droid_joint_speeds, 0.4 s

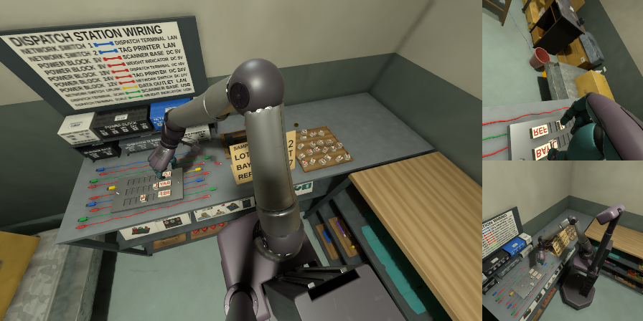R joints -6 34 27 96 30 55 -124, 423 308 199, 15 14 -98, -64 76 1, 25, tips 15 19 125, 15 74 125, 7 43 74, -10 41 66, -21 40 59. Torso joints 758. Base. Camera 10 132 772, 54 -18 -83, -32 -95 0

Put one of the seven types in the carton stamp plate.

[0.65, -0.57, -0.20, 0.75, 0.58, -0.35, 0.04, 0.74, 0.000, 0.000, 0.000, 0.000, 0.000, 0.000, 0.000, 0.000, 0.000, 0.000, 0.000, 0.000, 0.000, 0.000, 0.000, 0.000, 0.000, 0.000, 0.000]
